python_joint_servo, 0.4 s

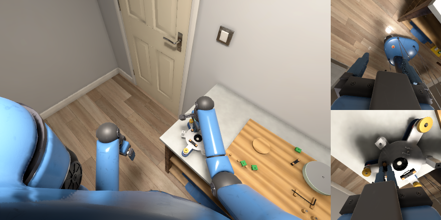R joints -24 21 80 0 -102 80, 522 -15 68, 0 0 -100, -83 -56 0, 11. L joints 21 -23 137 0 -114 -21, 264 287 110, 0 0 -100, 0 -100 0, 94. Torso joints 783. Base. Camera 98 22 836, 53 17 -83, 31 -95 0
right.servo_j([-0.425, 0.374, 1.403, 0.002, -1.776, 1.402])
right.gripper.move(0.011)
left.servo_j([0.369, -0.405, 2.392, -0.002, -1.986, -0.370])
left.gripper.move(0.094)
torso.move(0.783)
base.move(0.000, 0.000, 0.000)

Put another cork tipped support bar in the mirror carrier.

right.servo_j([-0.425, 0.371, 1.378, 0.002, -1.749, 1.403])
right.gripper.move(0.000)
